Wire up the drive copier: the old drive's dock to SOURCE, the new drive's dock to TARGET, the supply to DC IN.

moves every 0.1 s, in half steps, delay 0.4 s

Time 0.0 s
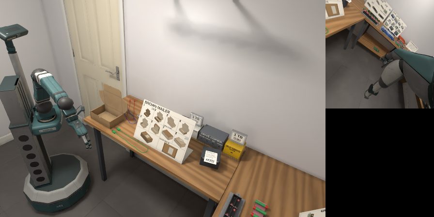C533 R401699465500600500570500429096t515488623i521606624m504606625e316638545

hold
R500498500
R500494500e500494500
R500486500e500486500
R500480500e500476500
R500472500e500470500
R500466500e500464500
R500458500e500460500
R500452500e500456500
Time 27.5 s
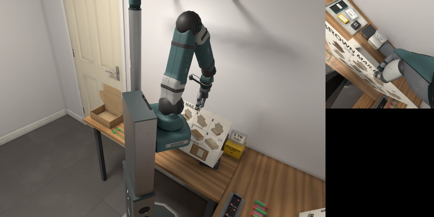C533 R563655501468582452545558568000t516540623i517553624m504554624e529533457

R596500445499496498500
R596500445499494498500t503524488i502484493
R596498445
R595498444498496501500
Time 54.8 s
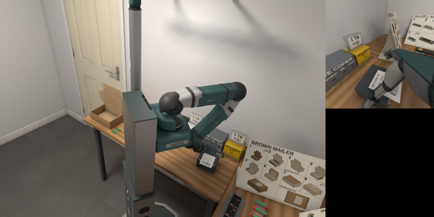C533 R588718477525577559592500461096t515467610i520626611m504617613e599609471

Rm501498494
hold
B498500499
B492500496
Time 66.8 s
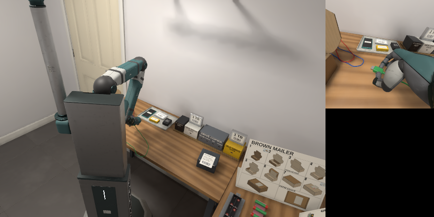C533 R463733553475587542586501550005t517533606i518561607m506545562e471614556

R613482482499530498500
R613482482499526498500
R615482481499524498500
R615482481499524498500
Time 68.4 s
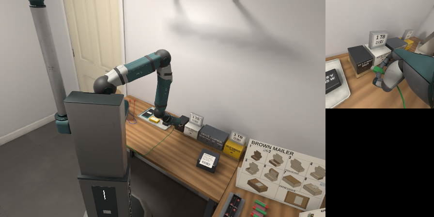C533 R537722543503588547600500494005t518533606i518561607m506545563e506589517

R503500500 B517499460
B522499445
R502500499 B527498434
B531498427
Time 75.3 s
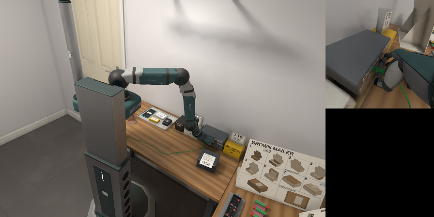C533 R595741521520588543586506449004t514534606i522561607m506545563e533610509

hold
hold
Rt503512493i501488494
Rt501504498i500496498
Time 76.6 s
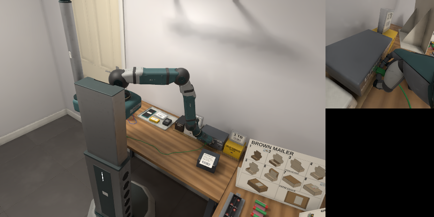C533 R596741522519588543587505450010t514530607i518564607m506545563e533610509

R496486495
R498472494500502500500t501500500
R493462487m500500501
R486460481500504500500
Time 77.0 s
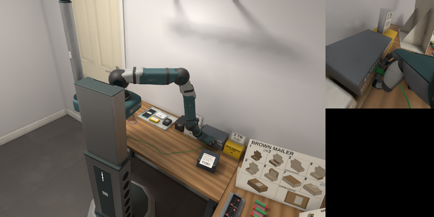C533 R595741521519588543587505450011t516528607i518566608m506544569e533610509

R480460472500506500500
R475462466500508500500
R479470471500506500500
R486480481500504500500
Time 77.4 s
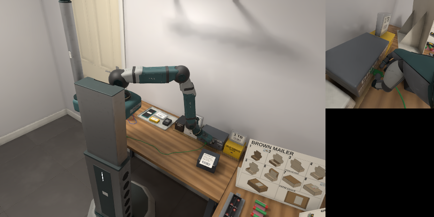C533 R595737520519588543586505450012t517528606i517566608m506544573e533605508

R492490489
hold
hold
hold
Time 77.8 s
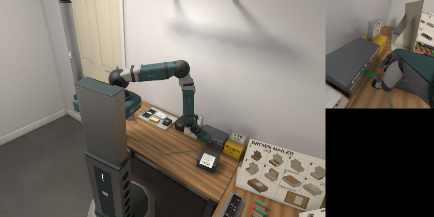C533 R590728514522588542584505446011t517528606i517566608m506544574e531597504

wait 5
R459502522496490501500t500499500
R418504544491480501500i500501500
R395504556488474501500
R394504559488472501500
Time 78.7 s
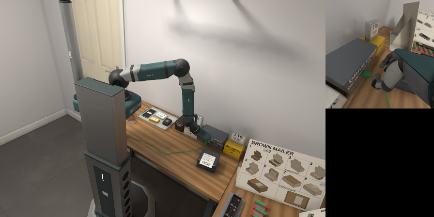C533 R589727512522588542583505445011t517528606i517566608m506544574e531595503

R396508560490470503500
R398508561490470503500
R397508562490468503500
R396506560488466501500t500499500i500501500
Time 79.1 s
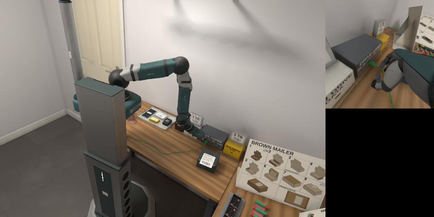C533 R576728519517591539589503455013t517527606i517567608m506544574e530593508

R396506560488464501500
R396506560490462500500
R395508563490460500500
R395508563490458500500
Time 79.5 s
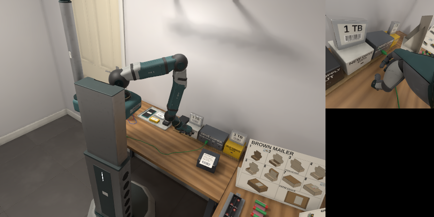C533 R555729530508594534597501474013t517527606i517567608m506544574e529593518

R394508562489454498500
R394506562490452497500t500499500
R392506563490450497500
R392506563490446497500i500501500
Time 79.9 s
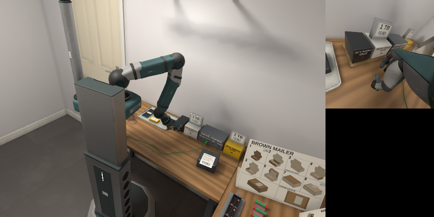C533 R533731541501596527600499501014t517526606i517568608m506544574e526596531

R392508563490444497500
R394508562492444496500
R396506560492442496500
R396506558494442495500
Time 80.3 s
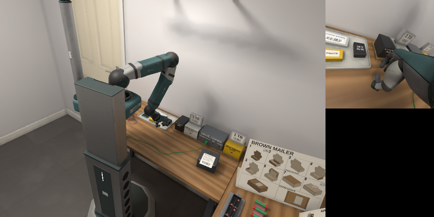C533 R512732552495598518594499534015t517526606i517568608m506544574e518601549

R396506558494442495500
R403506553494446495500
R437504536498464497500
R472502515
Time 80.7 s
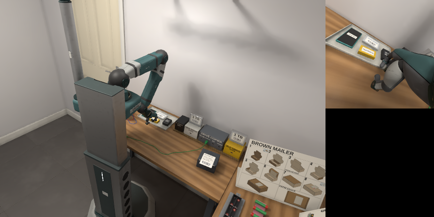C533 R491734563493599508573499568016t517525606i517569608m506544574e502604569

R494500505501498502500
hold
B499500500
B492500500
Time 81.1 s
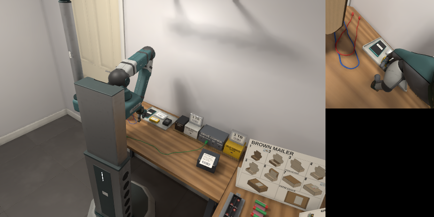C533 R473735572496600502545500589016t517525606i517569608m506544574e482603581

B479500500
B463500500
B450500499
B442500499
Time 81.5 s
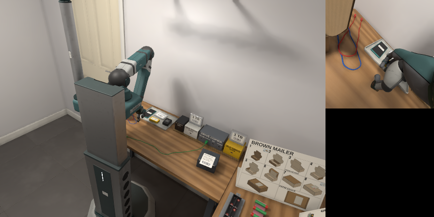C533 R472735573495600502544500590016t517525606i517569608m506544574e481603581

B439500499
B440500499
B446500499
B457500500
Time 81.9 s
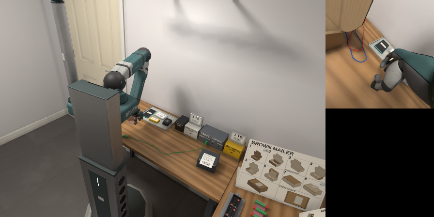C533 R466735561495600502544500590016t517525606i517569608m506544574e474603569

B472500500
B487500500
hold
hold
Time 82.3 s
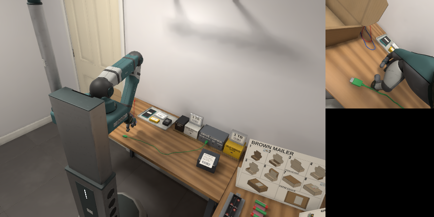C533 R455735540495600503545500589016t517525606i517569608m506544574e464603548

hold
hold
R490528507500496500500
R480558517500490500500
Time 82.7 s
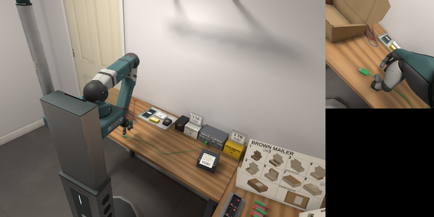C533 R452735533495600503545500589016t517525606i517569608m506544574e460604541

R477570516500490500500
R482560513500492500500
R491544504
R496530501t500505500i500495500
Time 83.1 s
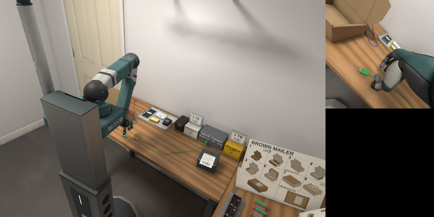C533 R451736534495600503544500590016t517525606i517569608m506544574e460605542

R500516500
hold
Rt500499500i500499500
Rt500503498i501495498m500500499
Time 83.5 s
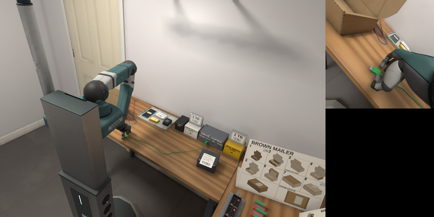C533 R448749536495600502539500592016t517525606i517569608m506544574e455617544

Rt501508497i502490496m500500497
R500500500501502502500t501511496i502488495
R502500503507520513500t501507497i501493497m500500497
R507500507513540525500t500504499i500496499m500500497
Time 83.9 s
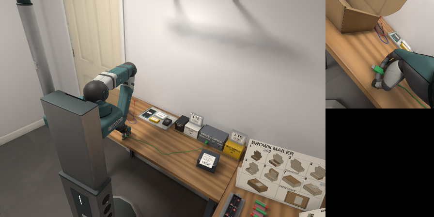C533 R448751537495600502539500592009t517529606i518564607m506544574e455619544

R511502509518550529500t500499500i500499500m500500497
R513502508521548529500i500500501m500500497
R510502507524544527500
R510502507528542525500t499499500m500500501
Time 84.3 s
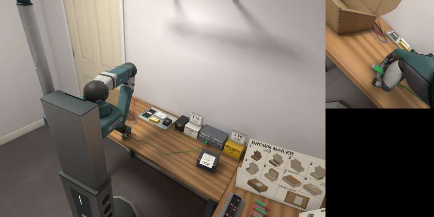C533 R448751537490599506547500588005t518532605i518560607m507544570e456620544

R511502509529538523500i500501500m500500503
R510502507528534522500
R506504505526526518500t500500501m500500503
R502504503521518512500t500502500i500498500
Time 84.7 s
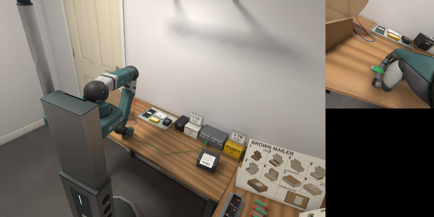C533 R449751539475593527573500568006t518531606i518560607m507544567e459624543

R500502500512510506500t501506499i501494498m500500501
Rt501512496i502489495m500500498
Rt502515493i503486492m500500497
R501502502t501513493i502487493m500500497
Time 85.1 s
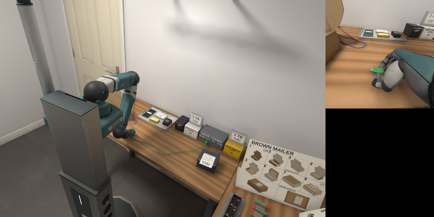C533 R451750542471582549586500551007t517530606i518561607m507544571e460632541

R501502502t500513493m500500497
R500498500t500512494i498488494m500500497
R500490500i502489494m500500497
R502474499t500511495i502489495m500500497
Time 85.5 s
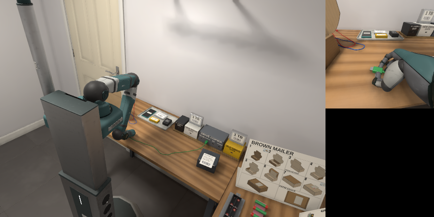C533 R451751542471580553588500548004t519532606i522560607m507544569e460635541

R504450499502502499500t500510495i502490495m500501498
R506436495t501509495i502491495m500501498
R505454496500502500500i502491495m500501499
R502482499t501508496i502492496
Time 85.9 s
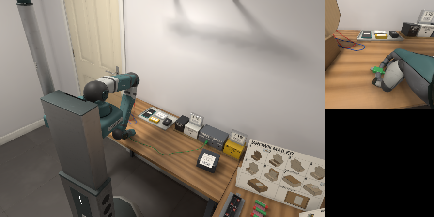C533 R451749542471580552588500548004t518532606i518560608m507544565e460634541

R500498500t500507496i501492496
hold
hold
hold
